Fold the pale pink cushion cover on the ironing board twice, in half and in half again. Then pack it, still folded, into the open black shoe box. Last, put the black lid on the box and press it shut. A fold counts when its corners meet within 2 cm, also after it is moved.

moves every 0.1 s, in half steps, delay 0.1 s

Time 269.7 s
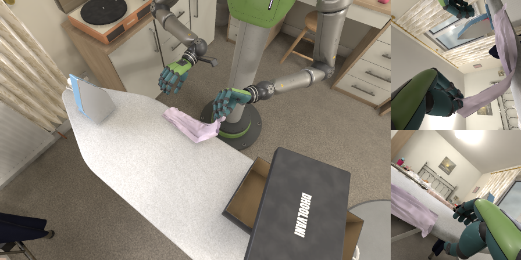C562 R475666389458571443457430443052t515514624i521581625m504581625r487581622l472583609e456649501 L519648346453506412581543459000t514461625i522450626m504451625r487453622l473451609e636666416

R497498499t500502500i500498500m500498500r500498500l500499500 L496498502498500496500
R486484499505500497500t500508500i500492500m500492500r500492500l500493500 L479490516488502482500
R470466496511500492500t500512500i500488500m500488500r500488500l500489500 L456482533474504464500
R458450493514500488500t500501500i500498500m500498500r500494500l500494500 L445484541465504453500
R450440491517500486500t500506499i500498499m500499499r500495500l500494500 L442492545463506447500
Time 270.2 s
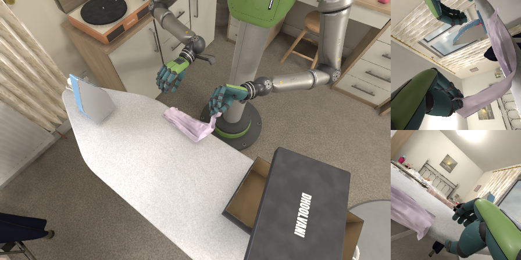C562 R472662389460574446456433440038t515520625i521574625m504574626r487574622l472576609e454647501 L514646350452504412585527455000t514461625i522450626m504451625r487453622l473451609e638662404

R444436485522500486500t500502500i500496500m500496500r500497500l500498500e454448475 L441502546462506446500
R446438475521500484500t500504500i500495500m500495500l500497500e456446465 L441512546461506444500
R450448470523500483500t500503500m500495500 L439520547461506441500
R457458466525500482500t500504500m500499500 L444528544463506440500
R458460459526500481500t500501500i500499500m500499500 L446534543462506439500
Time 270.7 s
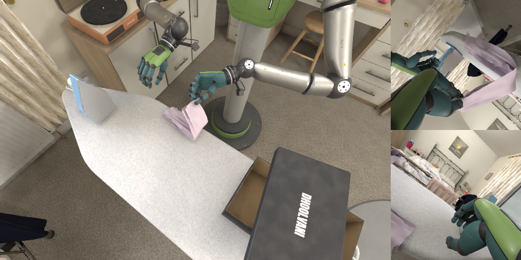C562 R459647384471588462447452430029t515525624i521569625m504568625r487568622l472571610e443634494 L499647361448496415581466452000t514461625i522450626m504451625r487453622l473451609e625644375

R455462454524500480500t500503500i500498500m500499500 L450540538463506440500
R456464453522500481500t500499500i500499500 L456544533464506442500
R461466457521498484500 L463546529467504443500
R465470464518498488500t500499500 L471546522470502448500
R471476472515500490500 L477542517475502457500
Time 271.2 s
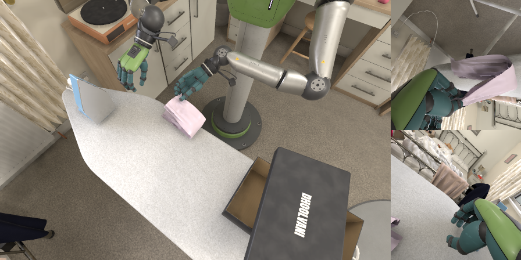C562 R448637374487598482442478422025t515527624i521567625m504567625r487568622l472570610e440626477 L486658371442497419545416471000t514461625i522450626m504451625r487453622l473451609e598635368

R484486483508500493500 L489528508486500474500
L496510505494500489500
R500500500
hold
hold
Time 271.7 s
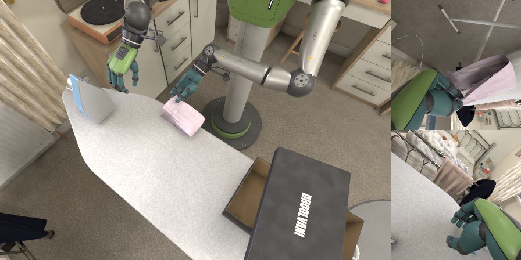C562 R444634370492599489441486420026t515526624i521567625m504567625r487568622l472570610e440623471 L483663373441498419526405483000t514461625i522450626m504451625r487453622l473451609e588633370

hold
hold
hold
hold
hold
